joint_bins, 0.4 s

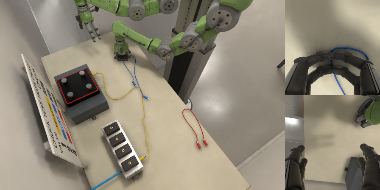R joints 36 -31 95 53 108 161 -18, 377 -416 186, 0 0 -100, 0 100 0, 126, tips 18 -74 147, 18 74 147, -18 74 147, -18 -74 147. L joints -68 26 2 72 136 125 169, 265 -261 0, 0 0 -100, -82 58 0, 0, tips 18 8 130, 18 -4 130, -18 -5 131, -18 5 131. Torso joints 779. Base. Camera 700 440 895, -34 -38 -86, -76 65 1

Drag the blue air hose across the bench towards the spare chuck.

128 128 128 128 128 128 128 255 128 128 128 128 128 128 128 128 128 128 128 128 126 137 125 118 132 121 132 0 128 128 128 128 128 128 128 128 128 128 128 128 128 128 128 128
